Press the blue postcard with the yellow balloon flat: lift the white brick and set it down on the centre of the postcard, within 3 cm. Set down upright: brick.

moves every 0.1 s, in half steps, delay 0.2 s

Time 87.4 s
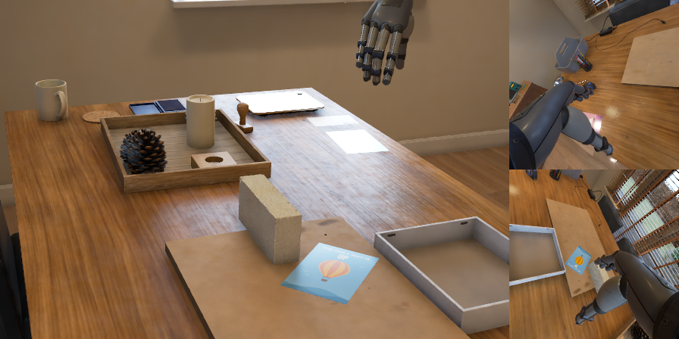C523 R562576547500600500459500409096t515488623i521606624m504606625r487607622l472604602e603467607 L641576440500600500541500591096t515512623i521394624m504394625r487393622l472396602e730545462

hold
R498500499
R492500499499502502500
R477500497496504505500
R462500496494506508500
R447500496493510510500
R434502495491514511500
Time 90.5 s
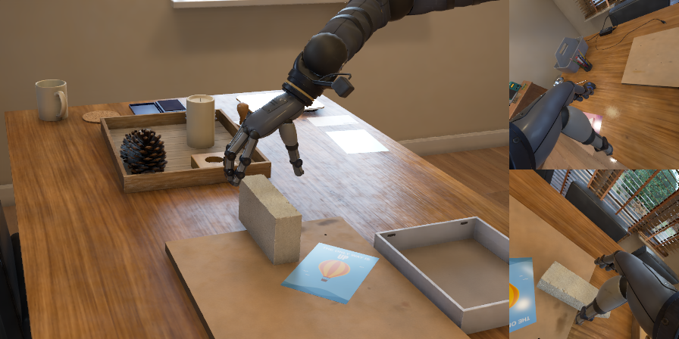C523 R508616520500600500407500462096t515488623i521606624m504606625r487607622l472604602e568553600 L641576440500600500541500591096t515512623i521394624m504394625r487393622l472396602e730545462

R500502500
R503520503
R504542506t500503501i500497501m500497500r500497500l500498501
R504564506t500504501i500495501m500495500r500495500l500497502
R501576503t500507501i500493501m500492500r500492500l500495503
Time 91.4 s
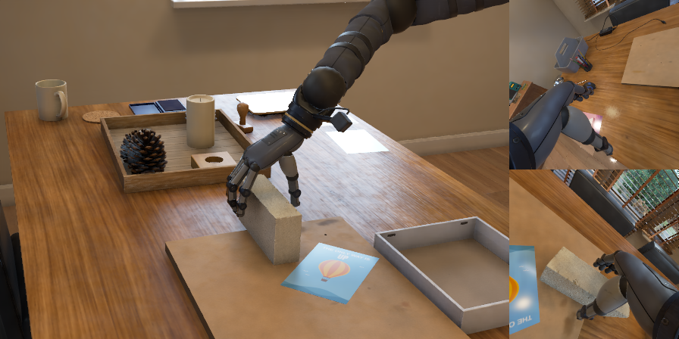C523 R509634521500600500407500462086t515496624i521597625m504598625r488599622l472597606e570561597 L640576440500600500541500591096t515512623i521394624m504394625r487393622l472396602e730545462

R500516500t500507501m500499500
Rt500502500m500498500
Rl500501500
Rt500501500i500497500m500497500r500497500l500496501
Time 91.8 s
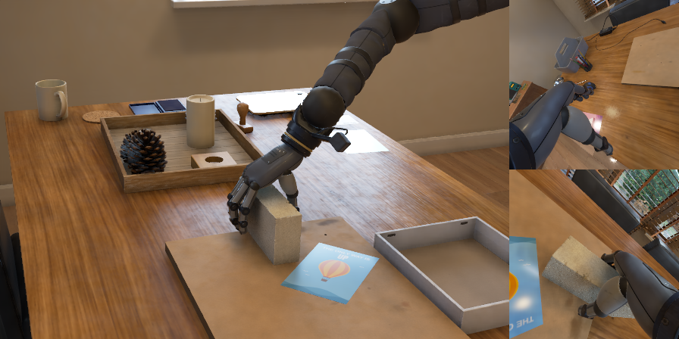C523 R509639521500600500407500462076t515502625i521593625m504594625r488593622l472593608e571563596 L641576440500600500541500591096t515512623i521394624m504394625r487393622l472396602e730545462

Rt500504500i500495500m500495500r500495500l500495501
Rt500505500i500495500m500495500r500495500l500494501
Ri500495500m500495500r500495500l500494500
Rt500504500i500495500m500495500r500495500l500494500
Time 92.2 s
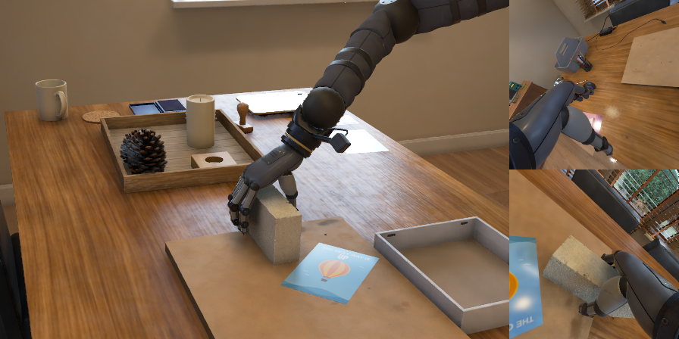C523 R509639521500600500407500462068t515505625i521588625m504588625r488589622l472588609e571563596 L641576440500600500541500591096t515512623i521394624m504394625r487393622l472396602e730545462

Rt500504500i500495500m500495500r500495500l500495500
Rt500504500i500495500m500495500r500495500l500494500
Rt500504500i500495500m500495500r500495500l500494500
Rt500504500i500495500m500495500r500495500l500494500
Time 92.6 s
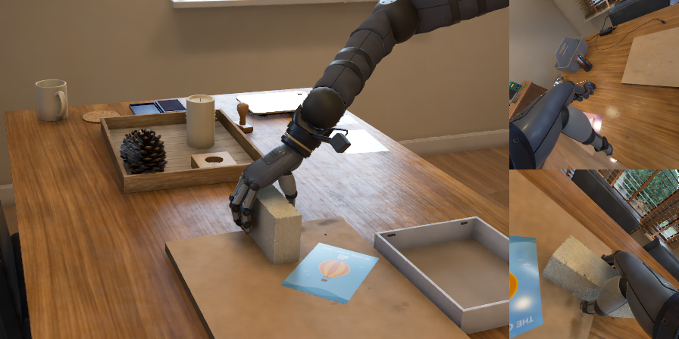C523 R509639521500600500407500462057t515510624i521582625m504582625r488582622l472580609e571563596 L641576440500600500541500591096t515512623i521394624m504394625r487393622l472396602e730545462

Rt500504500i500495500m500495500r500495500l500495500
Rt500504500i500495500m500495500r500495500l500494500
Rt500504500i500495500m500495500r500495500l500495500
Rt500505500i500495500m500495500r500495500l501500500
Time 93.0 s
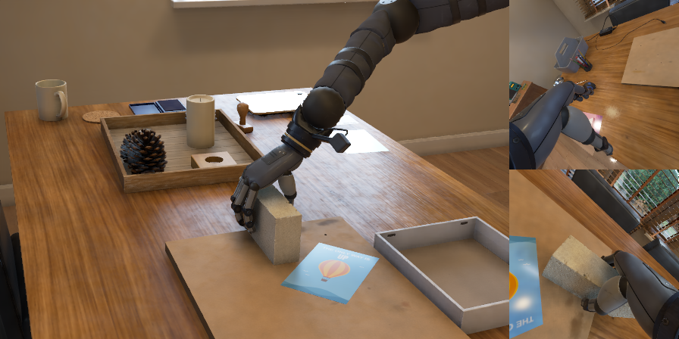C523 R509639521500600500407500462046t515515624i521575625m504576625r488576622l472573609e571563596 L641576440500600500541500591096t515512623i521394624m504394625r487393622l472396602e730545462

Rt499500500i500501500m500495500r500495500l500501500
Rt500513498i500494499m500498499r500499500l500499500
Rt502527494i500486497m500494498r500497499
Rt503538488i500480494m500491496r500494499l500498500
Rm500490497l500498500
Rt503538488i499479494m500488497r500494499l500497500
hold
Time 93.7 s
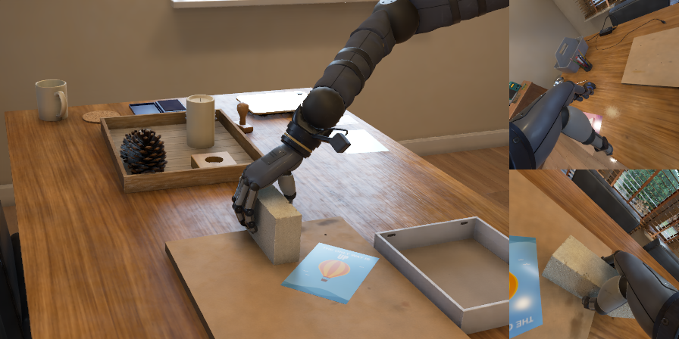C523 R509639521500600500408500462040t515517624i521573625m504573625r487573622l472572609e571563596 L641576440500600500541500591096t515512623i521394624m504394625r487393622l472396602e730545462

hold
Rl501497500
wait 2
R501490503
R501478503
R499456502
R500430496
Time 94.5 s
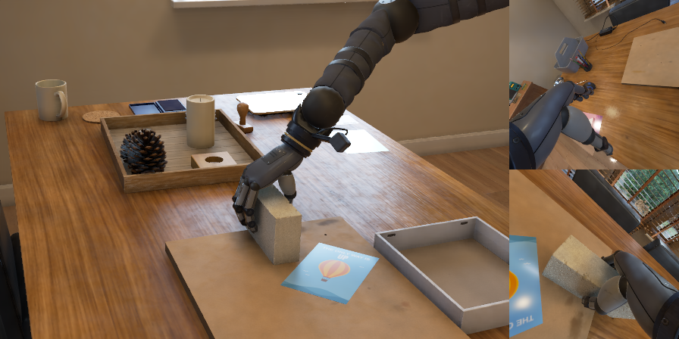C523 R509639522501600501408501462040t516517625i521573625m504572626r487572622l473571609e570562596 L640577440500600500541500591096t515512623i521394624m504394625r487393622l472396602e730545462

R513412486r501494498l500498500
R529402474
R550426450e493484490
R565458432e498506471
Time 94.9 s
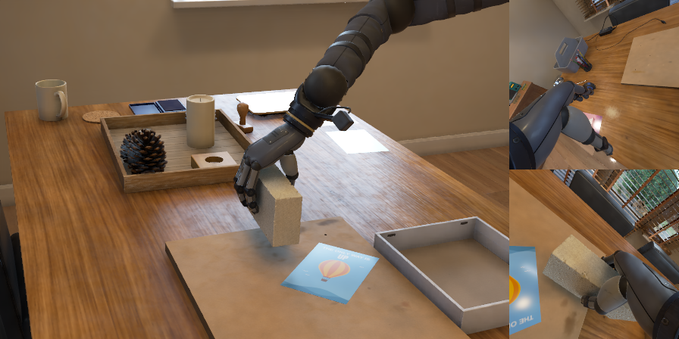C523 R511625519500600500407500462040t517517625i520573625m504572626r488571621l472570609e569557599 L640576440500600500541500591096t515512623i521394624m504394625r487393622l472396602e730545462

R573486425e502522457
R566490431t500538487r500496499e503524458
R555492445e504520462
R545490458e503514469
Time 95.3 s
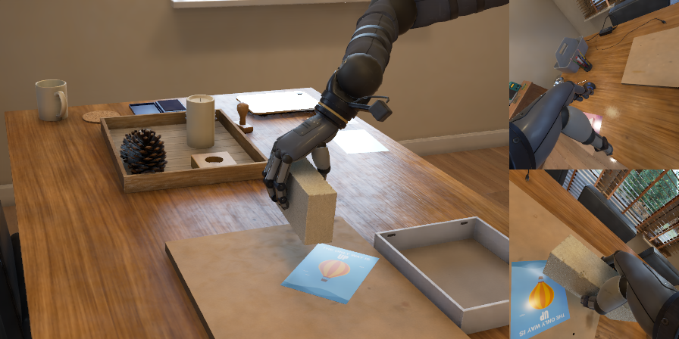C523 R525622505500600500407500462040t517517625i520573625m504572626r488571621l472569609e569560592 L640577440500600500541500591096t515512623i521394624m504394625r487393622l472396602e730545462

R525488478e502506481
R512488492t498538487l500498500e501500494
Re500498500
hold
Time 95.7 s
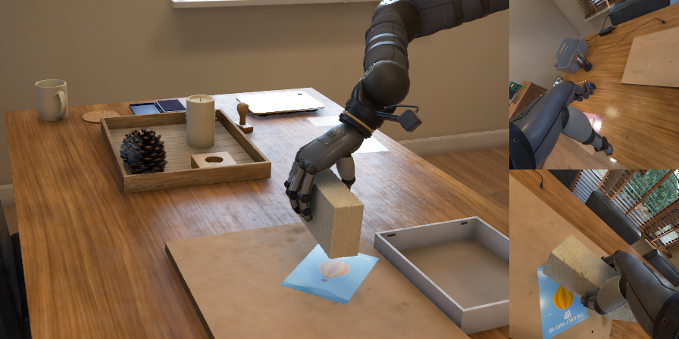C523 R530622499500600500407500462040t517517625i520573625m504572626r487571621l472569609e570562587 L640577440500600500541500591096t515512623i521394624m504394625r487393622l472396602e730545462

hold
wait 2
R505488502
R505486502
hold
